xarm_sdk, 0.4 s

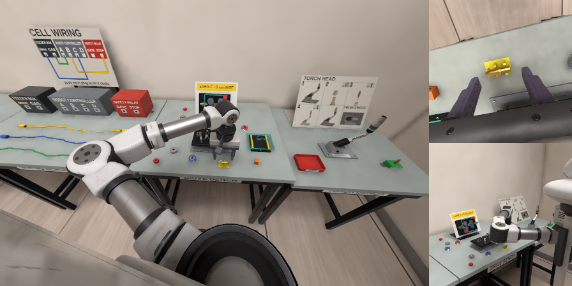R 626 98 64, 0 0 -100, -22 97 0, 64. Base. Camera 247 23 551, 66 20 -72, 29 -96 0
arm.set_servo_cartesian([625.7, 98.3, 63.7, -180.0, -0.1, -167.1])
arm.set_gripper_position(491)
base.move(0.0, 0.0, 0.0)

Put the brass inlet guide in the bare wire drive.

arm.set_servo_cartesian([633.5, 93.2, 30.4, -180.1, 0.1, -167.0])
